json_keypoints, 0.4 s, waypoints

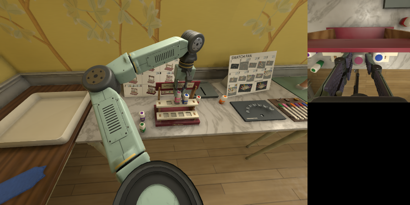R 686 -93 184, -2 2 -100, 13 -99 -3, 28. Base. Camera 236 7 548, 70 6 -71, 9 -100 0
{"arm": {"points": [687.7, -96.0, 303.8, 682.3, -69.3, 184.4, 688.8, -117.2, 183.2]}, "base": [0.0, 0.0, 0.000]}

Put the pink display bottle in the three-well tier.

{"arm": {"points": [685.0, -96.1, 302.0, 681.6, -83.6, 182.3, 684.2, -103.4, 181.8]}, "base": [0.1, -0.1, 0.000]}
